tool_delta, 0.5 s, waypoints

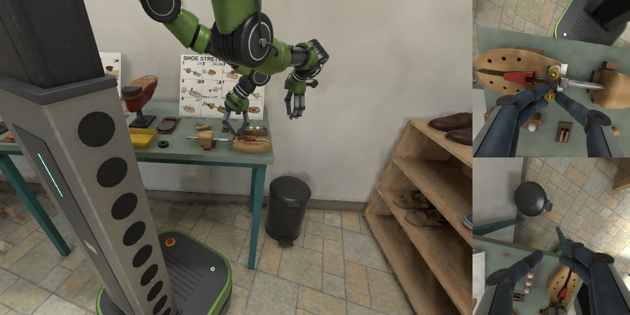R 230 348 840, 1 100 0, 28 -1 -96, 23, tips 0 -21 146, 12 19 146, -12 19 146. L 8 405 791, 0 100 -1, -100 0 2, 8, tips 0 14 145, 12 -11 146, -12 -11 147. Base. Camera 1265, 1 56 83, 100 -2 0

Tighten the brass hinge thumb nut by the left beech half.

R500500500500500500499t500500500i500500500m500500500 L499500501500500556492t500495498i500504499m500505498 B500500500
